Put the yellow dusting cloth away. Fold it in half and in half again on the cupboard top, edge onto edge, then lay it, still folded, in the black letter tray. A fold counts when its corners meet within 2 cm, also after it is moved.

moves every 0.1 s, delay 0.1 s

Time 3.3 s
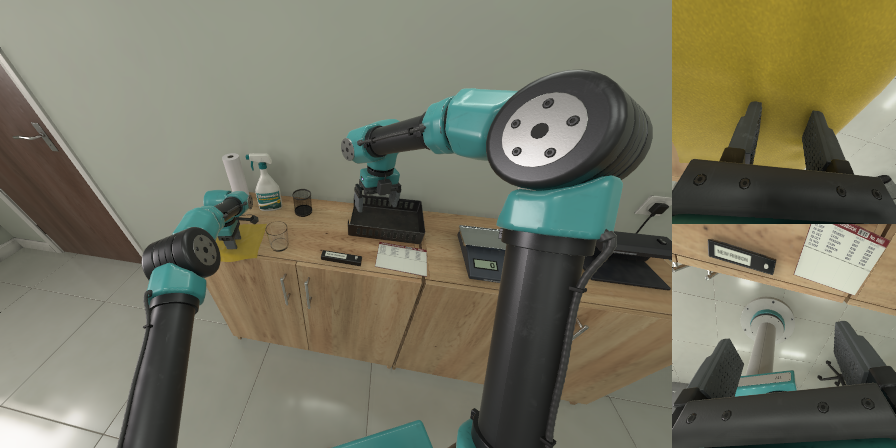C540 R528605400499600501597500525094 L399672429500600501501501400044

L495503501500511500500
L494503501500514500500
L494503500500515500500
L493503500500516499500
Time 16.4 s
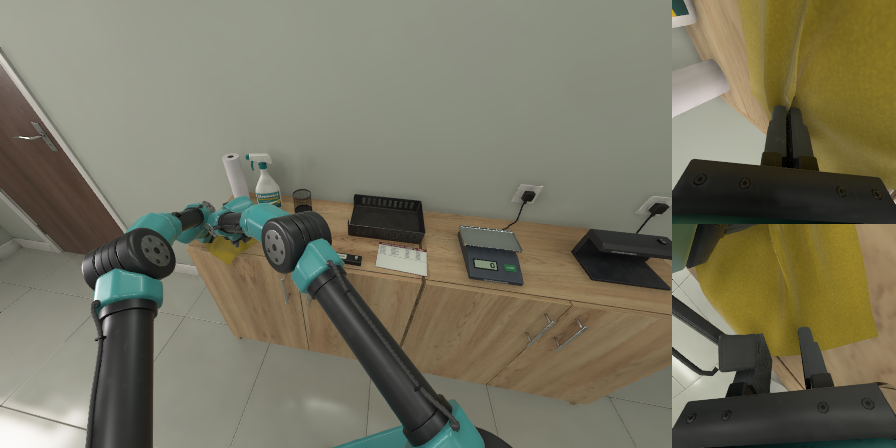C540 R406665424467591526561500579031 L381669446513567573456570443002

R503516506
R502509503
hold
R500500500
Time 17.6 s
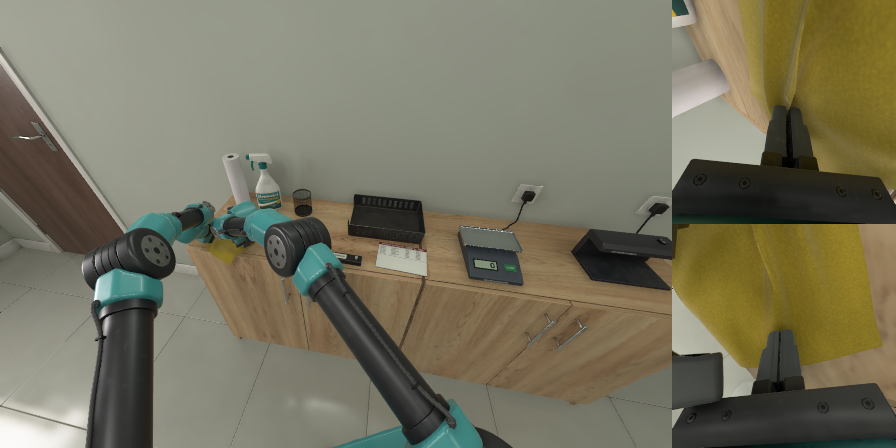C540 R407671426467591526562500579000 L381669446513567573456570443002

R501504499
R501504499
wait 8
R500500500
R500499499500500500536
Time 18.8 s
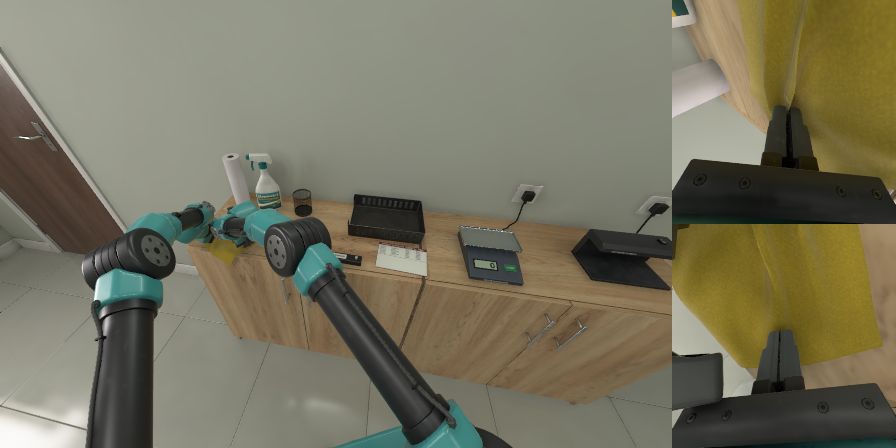C540 R407671426467591526561500579000 L381669446513567573456570443002

R500499500
R500498500
hold
R499499500
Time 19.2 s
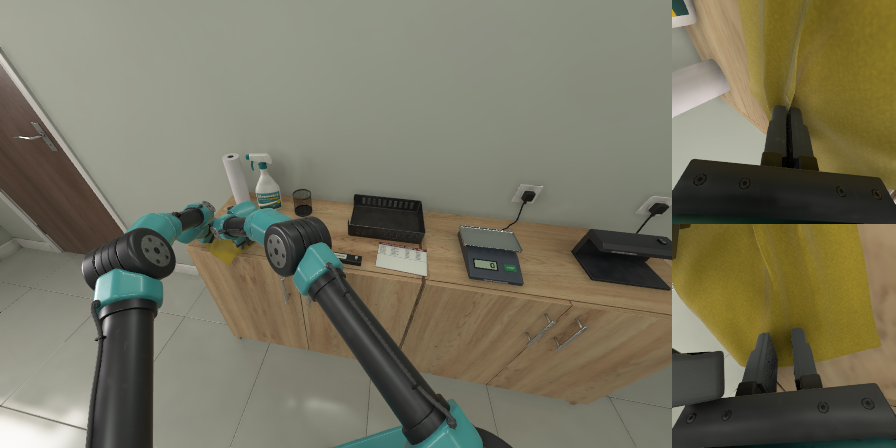C540 R408670426467591526561500579019 L381669446513567573456570443002

hold
hold
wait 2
R500502500
R500503500
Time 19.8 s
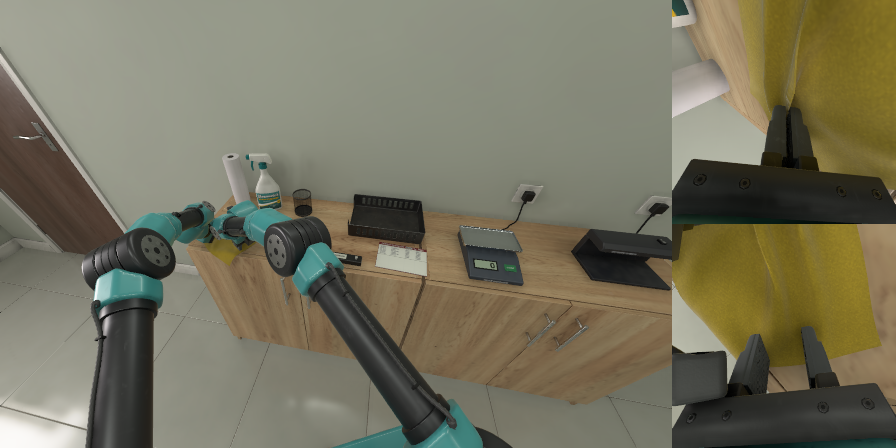C540 R407670426467591526561500579036 L381669446513567573456570443002

R500504500
R500504500
R500505500
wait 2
R500505500499500500490
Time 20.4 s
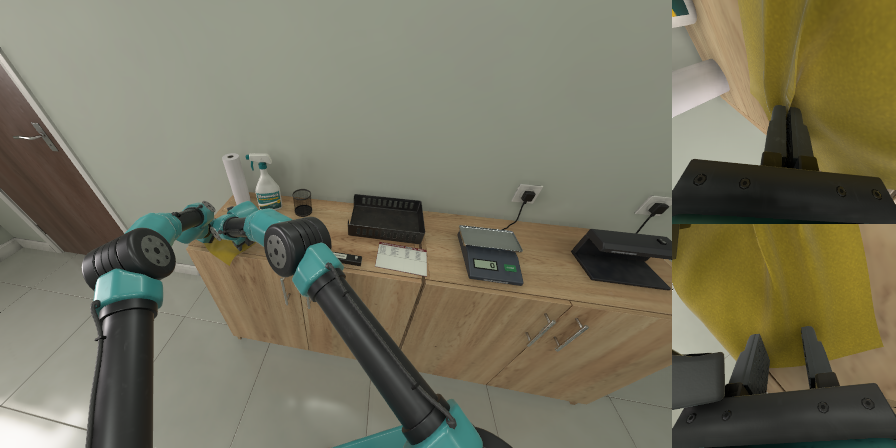C540 R407671426466590526561500579036 L381669446513567573456570443002

R499505501499500500490
R499505500500500499490
R500505499500500499494
R500505499500500500490
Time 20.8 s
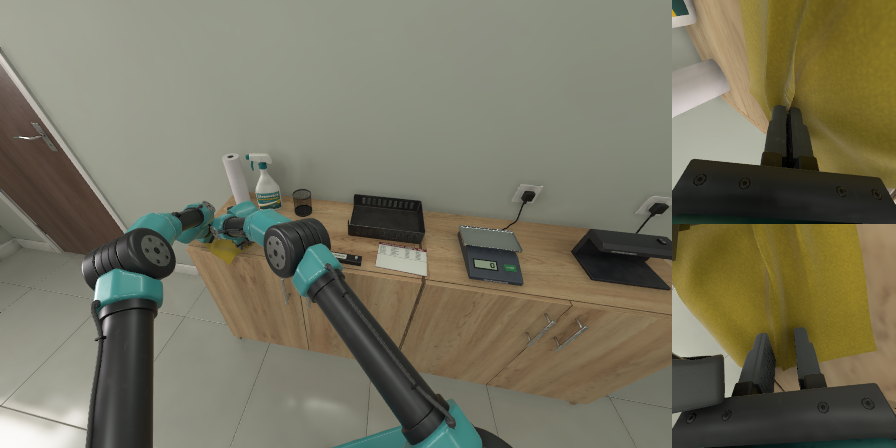C540 R407671426467591526562500579021 L381669446513567573456570443002

R500504500
R500505500500500500493
R501505500500500500493
hold
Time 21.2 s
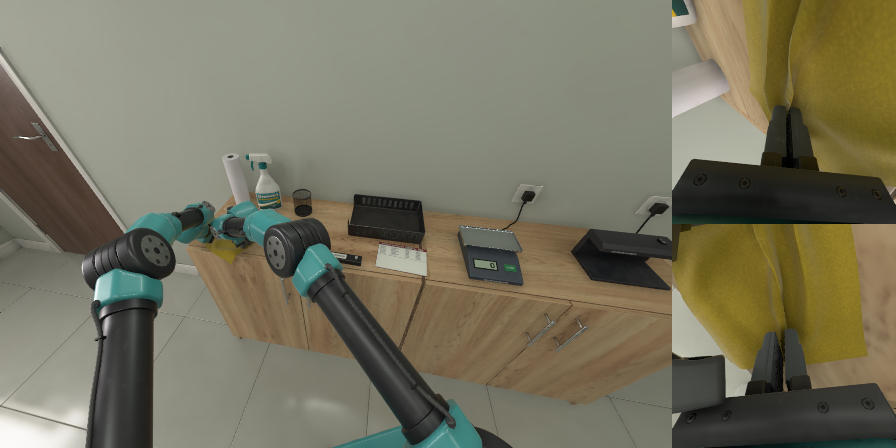C540 R407671426466591526562500579007 L381669446513567573456570443002

R500505500
hold
hold
R501505499
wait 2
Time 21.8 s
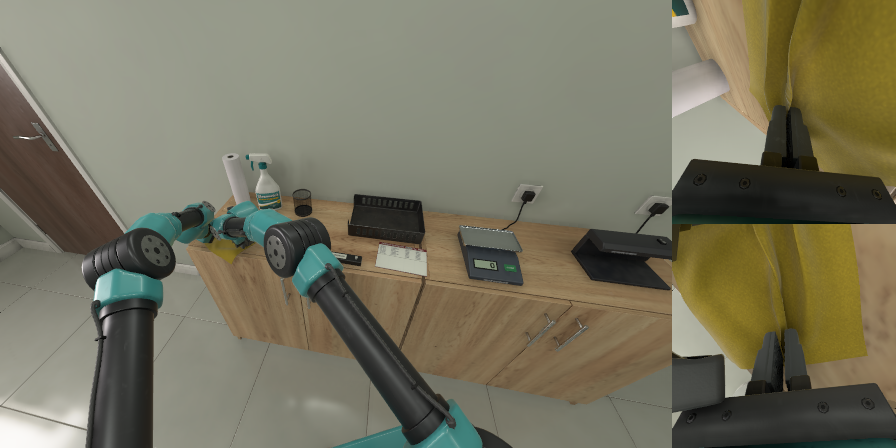C540 R407671426466591526562500579007 L381669446513567573456570443002

hold
R503495500501500498500 L504493500502501498500
R506484501503500497500 L508483501503502496500
R510471506504500497500 L512471505504502496500
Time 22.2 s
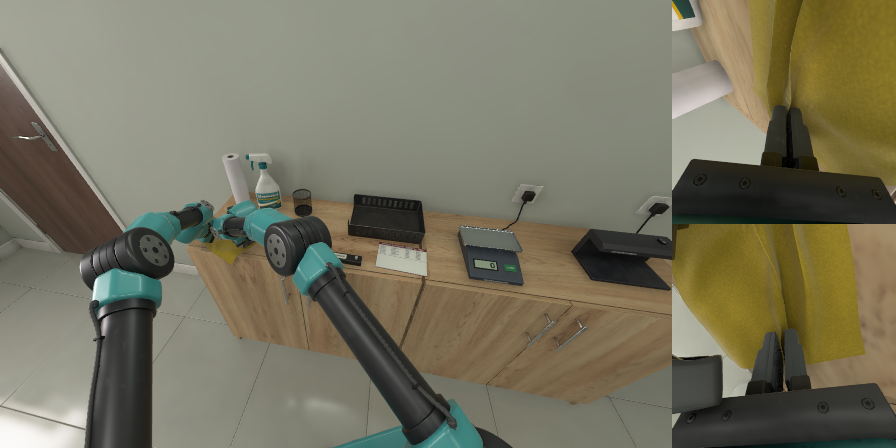C540 R408669426468591527562498579007 L382667446515566574457571445002

R515465511504500497500 L516466511504501496500
R520465516504500498500 L519466516503501495500
R522469519504500498500 L521468520503502496500
R521475521 L521475521503501497500
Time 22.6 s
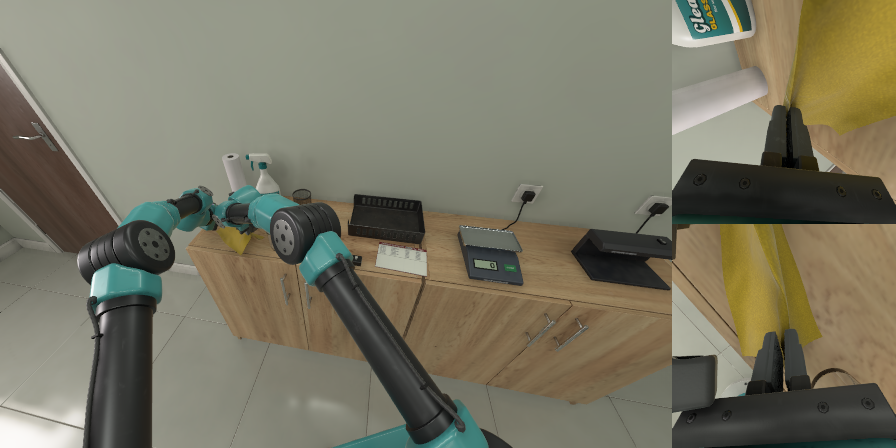C540 R415655431471590533561491578007 L390653451520561577461577449002

R518482519501500499500 L518483519
R513491514501500499500 L513491514
R506497507 L507497508500501500500
R496504496 L496504497
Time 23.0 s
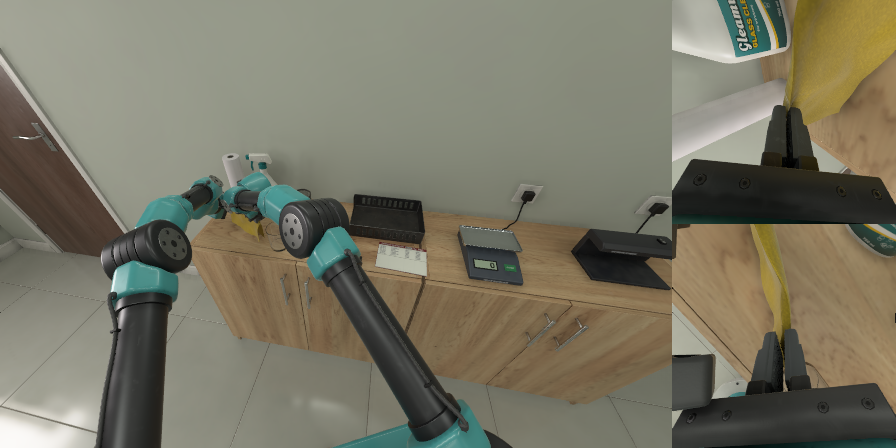C540 R422648438472590534561489578007 L396647458522559578462578451002

R489509487 L489509486500500501500
R483512480499500501500 L484512480498500502500
R482514478498500502500 L482513478497500502500
R483516479497500502500 L483516478496500503500
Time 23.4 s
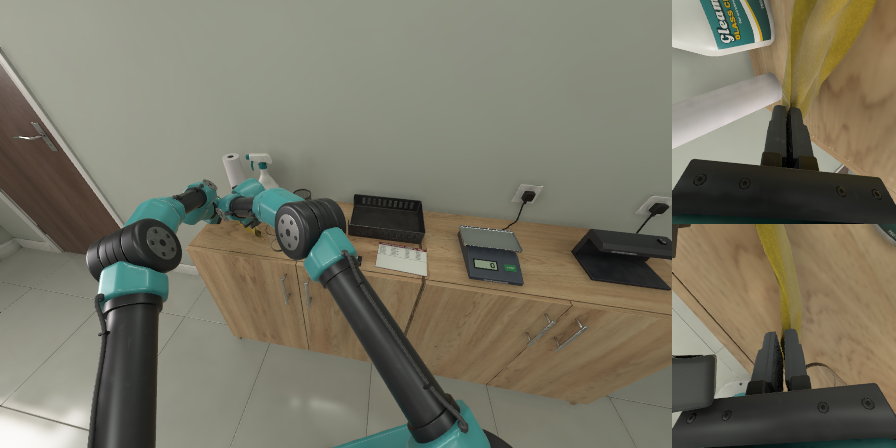C540 R417652432472590534561490578007 L392651453521561576460577450002

R484517480497500502500 L484517479495499504500
R486519482497500502500 L486519482494499505500
R487519483497500502500 L487518484495500505500
R490519486497500502500 L490519487495500504500
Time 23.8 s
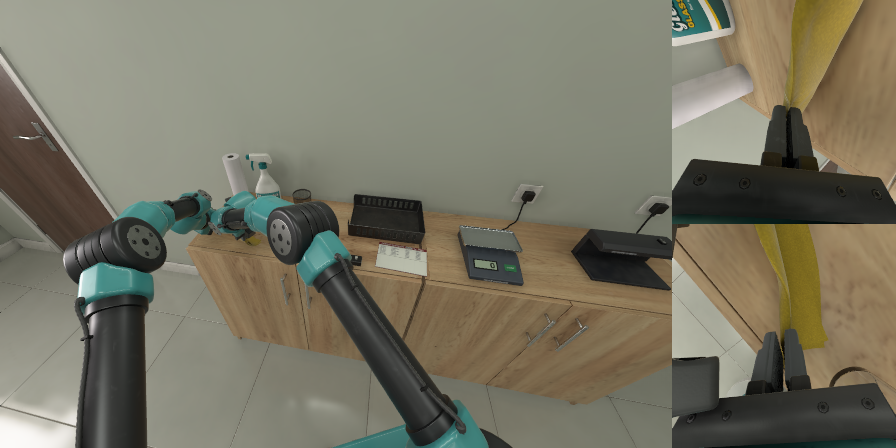C540 R411659425469590530562494579007 L385657445517567573457571445002

R491517488497500502500 L491518488495500503500
R493516491 L492516490496500503500
R493513492498500501500 L492514491497499503500
R494511493 L495511493
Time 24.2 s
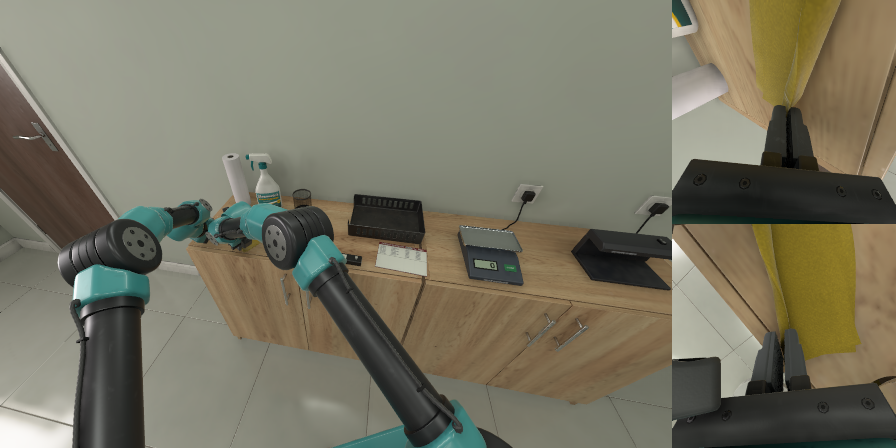C540 R407666419467591527562499579007 L381665440514572568453565440002

R495509494 L497509495
L498505497
hold
R500500500
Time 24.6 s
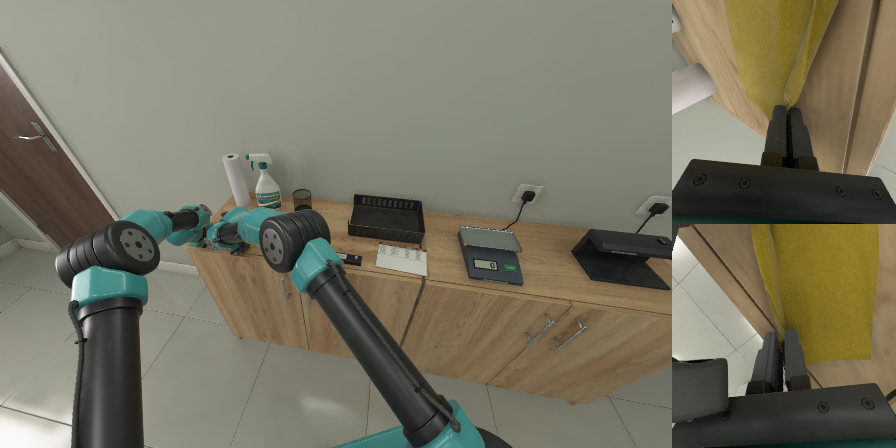C540 R405670417467591526562500579007 L380669437512573567453564439002

hold
R500500500500500500506 L500500500500500500510
R499500499 L500498500
R498500498500500500507 L500496500500500500509
R498499497 L500496500
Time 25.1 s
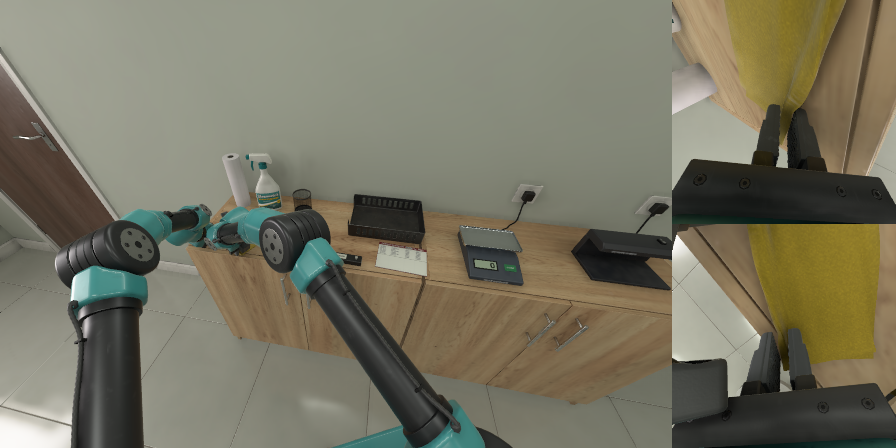C540 R405670417467591526562500579013 L380668437512573567453564439012

R499497497 L499496499
R503489496 L498490493
R507481493500500500512 L498485488500500500520
R510473486500501500500 L499486490498496500500
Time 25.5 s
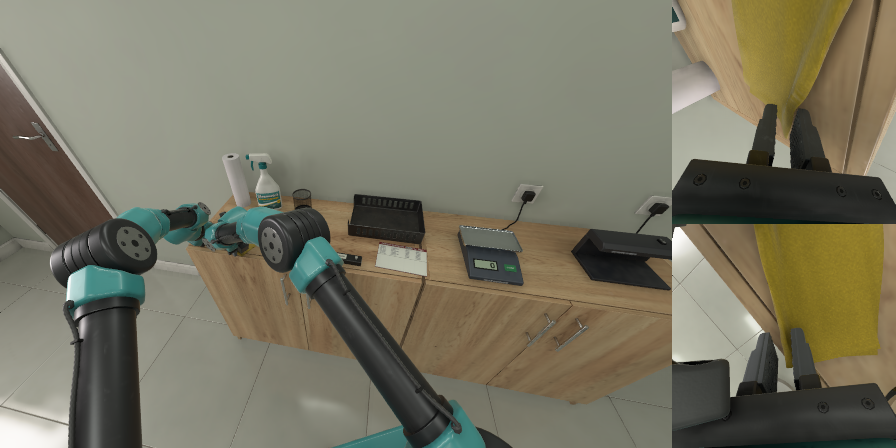C540 R405668415467591526562500579018 L379666436512573567453564439018

R513470478500502499500 L500493496496493501500
R513471478499502499500 L501495499495491501500
R512476481499502499500 L501496500494489501500
R512479484499502499500 L501495500494489501500
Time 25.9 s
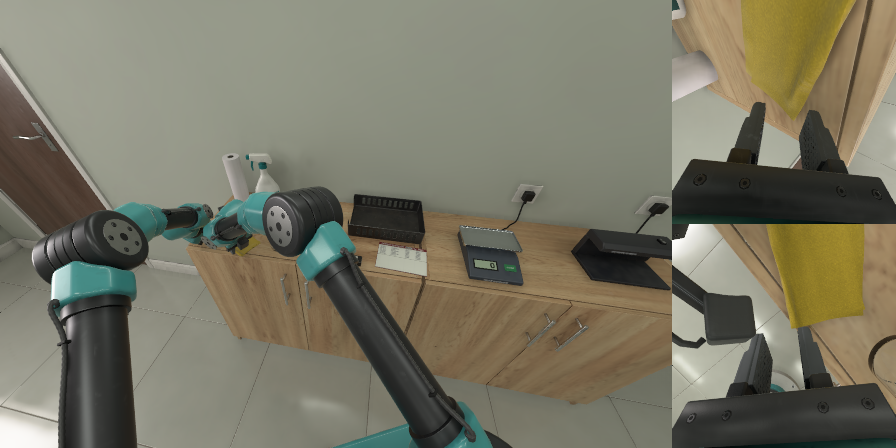C540 R410656407468591526563500577030 L379661433506576564458560432038

R513479484499502500500 L502494500494489501500
R518480486499504499500 L502495500492485500500
R524481489498506498500 L502495500490480499500
R532481492497508497500 L504498499488476498500
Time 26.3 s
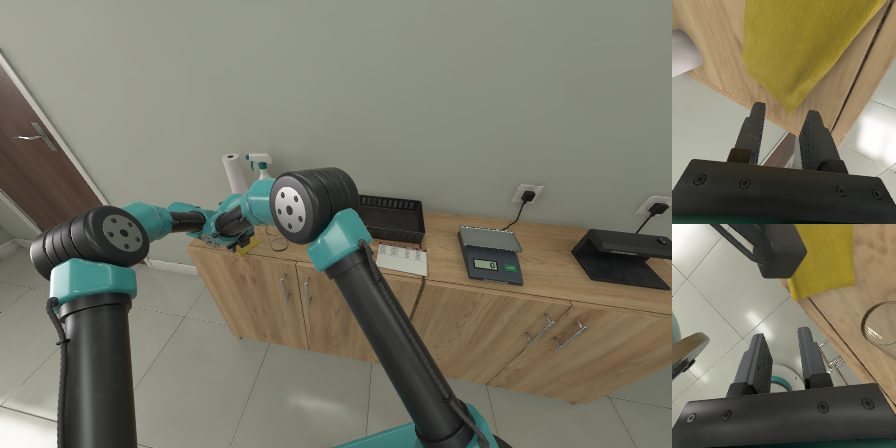C540 R416647401470592527567500574030 L380659433494583556471552420038

R539481494497510497500 L506499498487473497500
R544482496496511497500 L510501497485470494500
R547483497496512496500 L513502496485467491500
R548485499496512496500 L516503496486465489500
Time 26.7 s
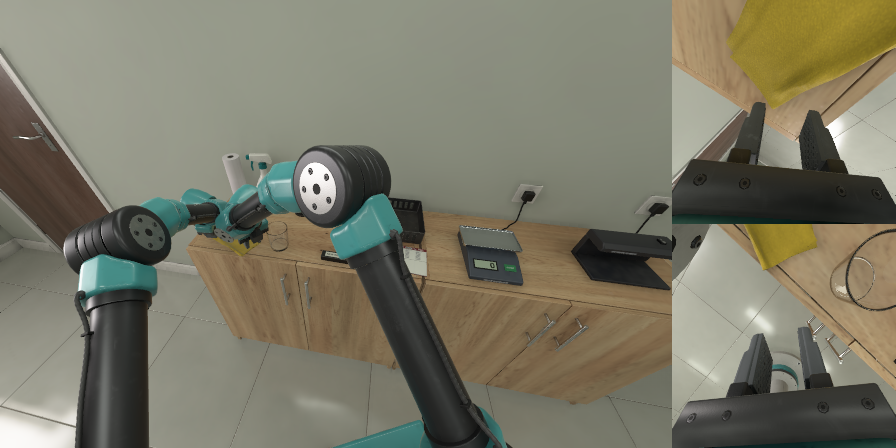C540 R432639398477594526576501564030 L382658432481592533509535407038

R545486500496512497500 L516503495487465487500
R541489501495511497500 L516503495489467486500
R536491501496510497500 L514503495492471487500
R527494501497507498500 L510503497495478490500
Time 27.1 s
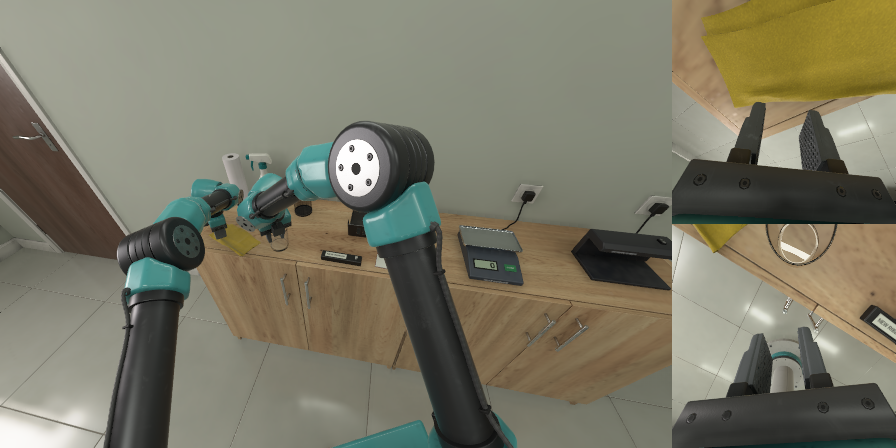C540 R452633398486596523587500550030 L389659430489599507559512420038

R517496501498505499500 L507502498497485493500
R508497501 L504501499499492496500
R503499500
hold
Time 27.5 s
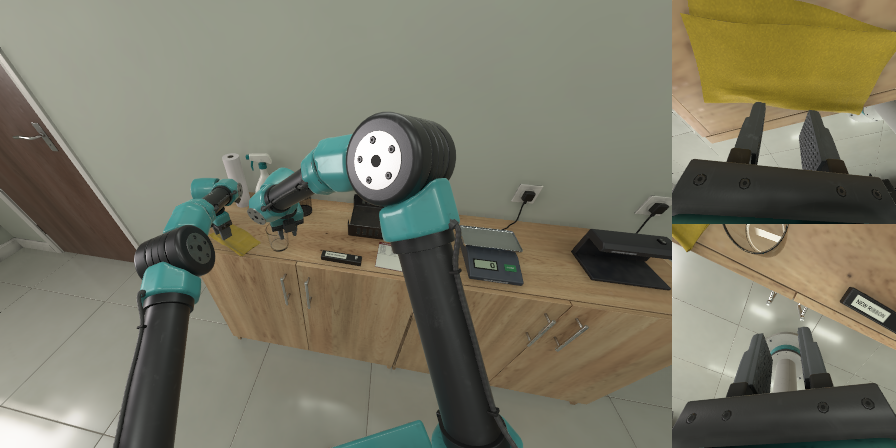C540 R460631399490597521590500543030 L392660429499600500578501437038

hold
hold
L500505500500499500500
L501511501
L502517502499498499500
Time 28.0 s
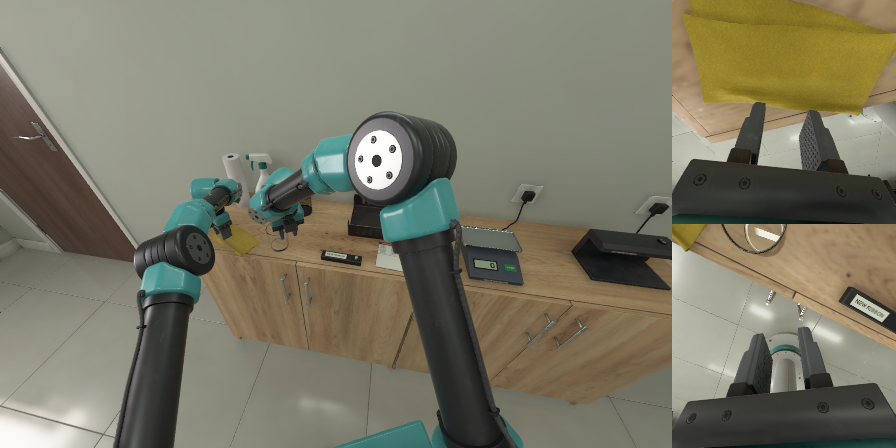C540 R460631398490597521590500543030 L392661429499600501578501438038

L503520503499497499500
L503521503500497500500
L503517502
L502511501500499500500
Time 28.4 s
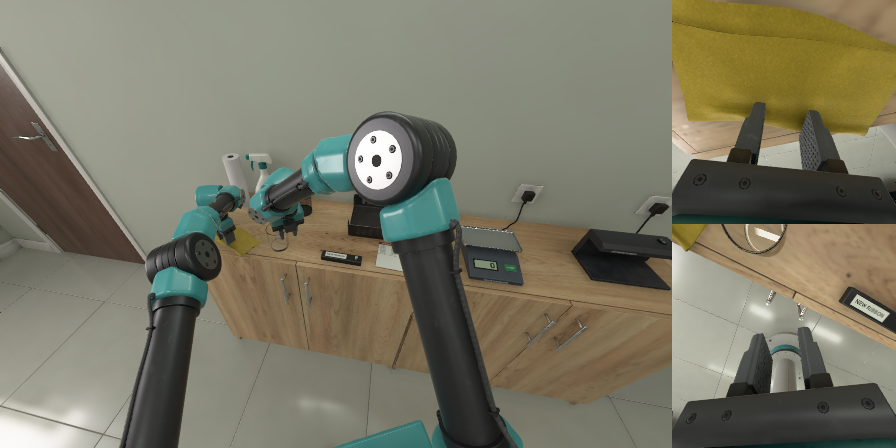C540 R460631398490597521590500543030 L393668430500600500580499440038

L501506500
L500504500
L500505500
hold
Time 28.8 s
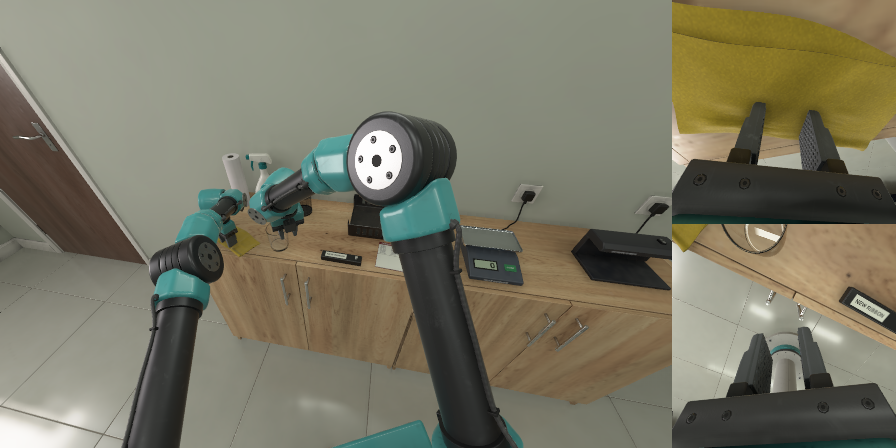C540 R460631398490597521590500543030 L394672431500600500581500441037

L500505500500500500490
L501504500
L501504500499500500490
L501504500499500500490
L500504499500501499490
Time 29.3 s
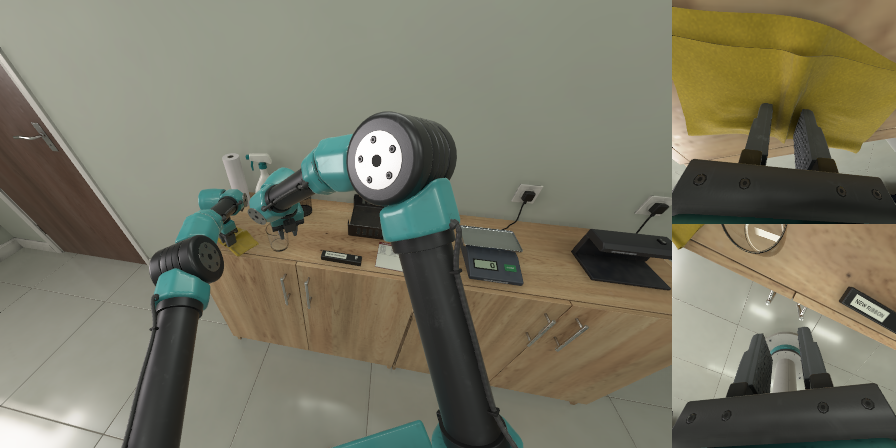C540 R460631398490597521590500543030 L394672431500600500581500441025

L500505499500501499491
L501504500500500500492
L501504500500500500495
hold
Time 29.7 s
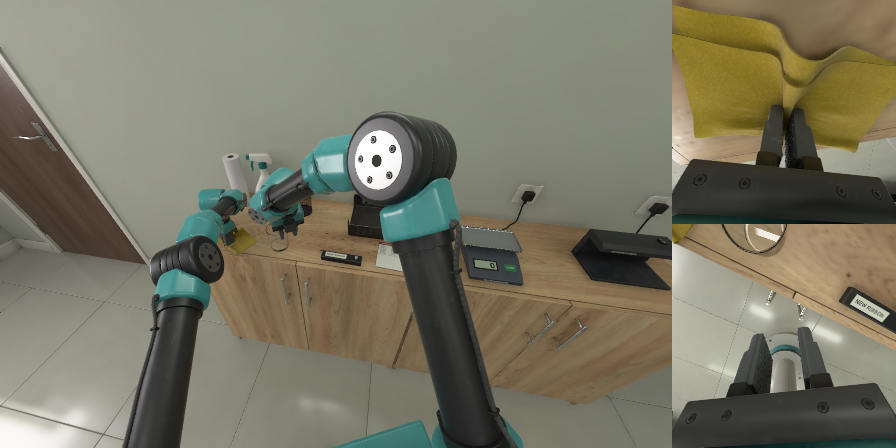C540 R460631398490597521590500543030 L394672431500600500581500441008

hold
L501505500
hold
L501505500499500500490
hold
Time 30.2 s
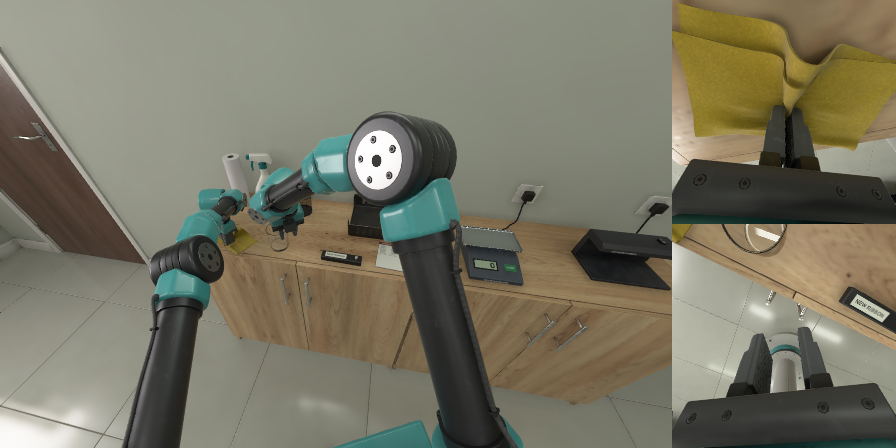C540 R460631398490597521590500543030 L394672431500600500581500441003

hold
R504501499499501500506 L501495500501500500500
R510501497499503500500 L502485501502500500500
R518502494499504499500 L502470502504500500500
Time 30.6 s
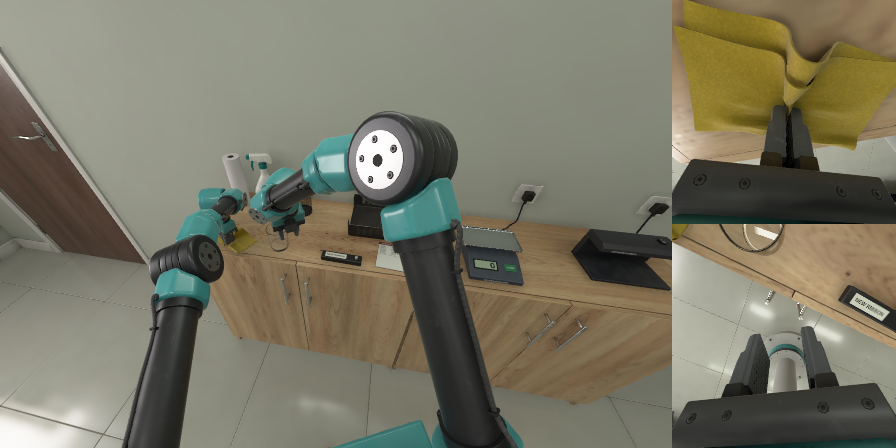C540 R462631398490597521591500542036 L394670431500600501581500441003

R525503492498506499500 L503460502505500499500
R532504489497508499500 L503458502506500499500
R537505487496509498500 L506465503506500499500
R542505485495510498500 L513472508506500499500
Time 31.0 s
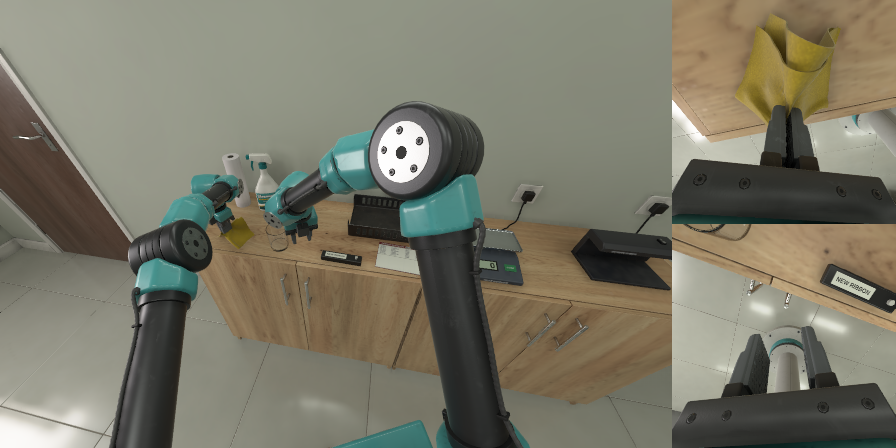C540 R474633394494598518595500532036 L396654432501600508581504441003

R546506484495511499500 L523478514507499498500
R548506484495512499500 L535483520507498497500
R548506483495512499500 L544485525507497498500
R548506484495511499500 L548490525506496499500
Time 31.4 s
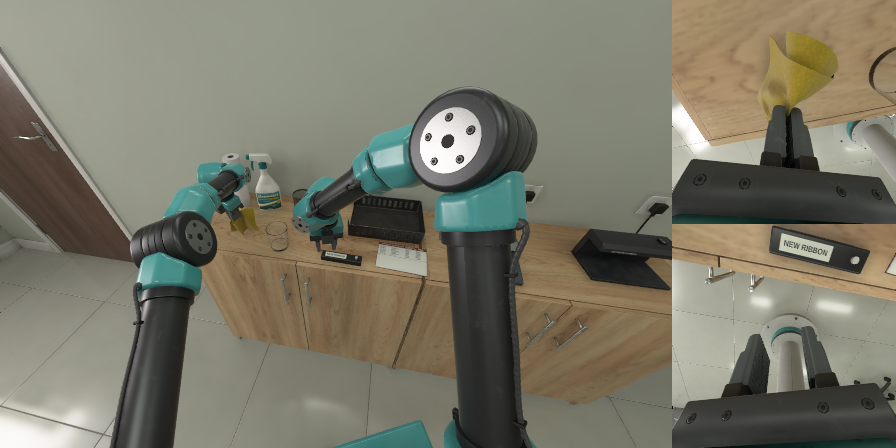C540 R494635388498599512599500516036 L407645439504598518582507444003

R548506484494511499500 L549492521505496500500
R544506485495511500500 L548498515504497503500
R539505486496509500500 L548501509503497505500
R534504488496508500500 L549504505502496507500
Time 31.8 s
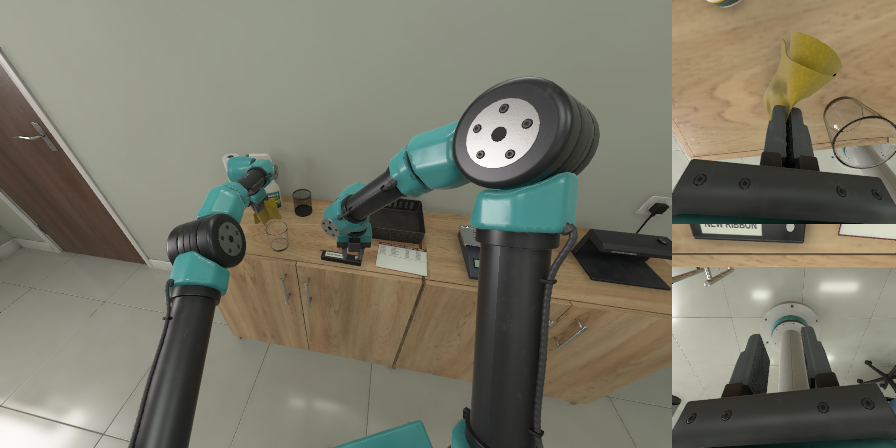C540 R514638381499600505600501500036 L428643447500597525585513449003

R528504490496507500500 L546505503501496508500
R520503493498505500500 L537504501501497507500
R512502496499503499500 L525503500501498505500
R506501498 L512502500
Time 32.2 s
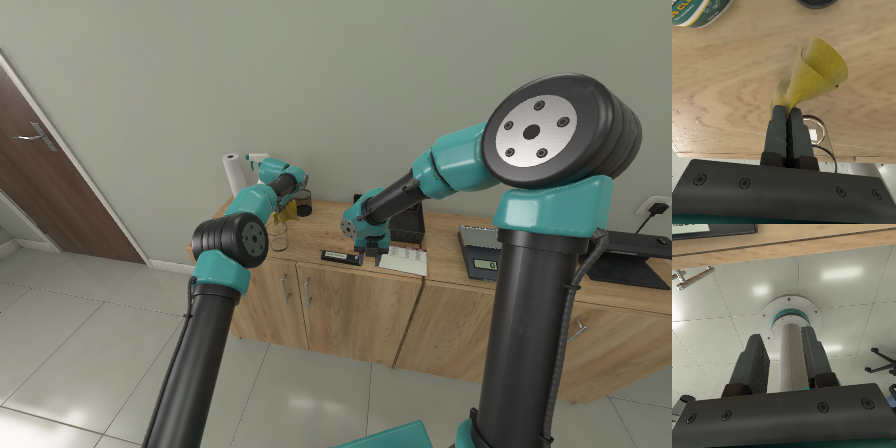C540 R525639377500600500600500491036 L446644448489596527586523454003

L504501500
hold
hold
hold
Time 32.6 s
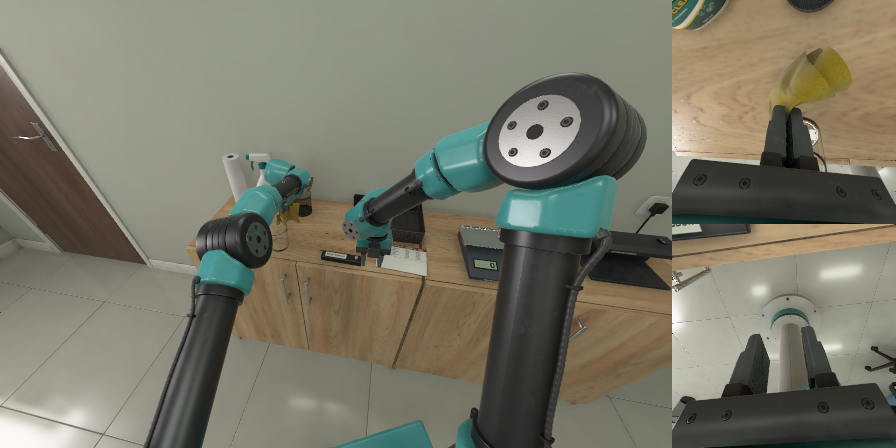C540 R526640377500600500599500490036 L449645448488596527586524454003

hold
hold
hold
hold
hold
